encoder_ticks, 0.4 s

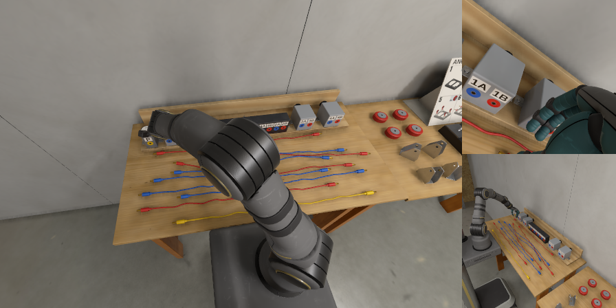R joints -54 28 -18 98 -34 38 83, 490 254 988, -1 5 -100, 95 -32 -3, 22, tips 13 22 105, 20 56 105, 5 57 105. Torso joints 591. Base. Head -9 55. Camera 11 149 1553, 57 -9 -82, -15 -99 0
1438,2366,1845,3169,1662,2476,2995,22,13,22,105,20,56,105,5,57,105,591,0,0,2048,1950,2673

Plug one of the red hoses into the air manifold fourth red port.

1348,2444,1797,3177,1609,2426,3131,22,13,22,105,20,56,105,5,57,105,592,0,0,2048,1950,2673
